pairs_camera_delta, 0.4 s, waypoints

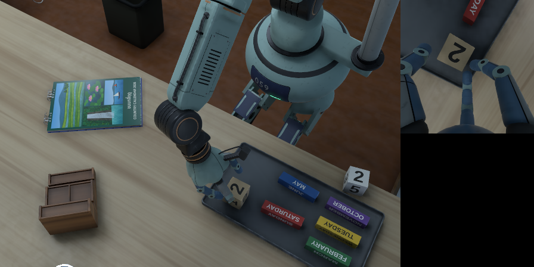R 57 138 1011, 40 64 65, -48 75 -45, 49, tips 0 -70 147, 12 7 147, -12 7 147. Base. Camera 967, 0 -58 -82

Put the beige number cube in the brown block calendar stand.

position x=+4 y=+14 z=+16 rotation rx=-0.1 ry=+0.0 rz=+0.0 grip=-1 thumb thumb_x=+0 thumb_y=+0 thumb_z=+0 index index_x=+0 index_y=+0 index_z=+0 middle middle_x=+0 middle_y=+0 middle_z=+0 | base forward=-1 left=+0 turn_left=+0.0
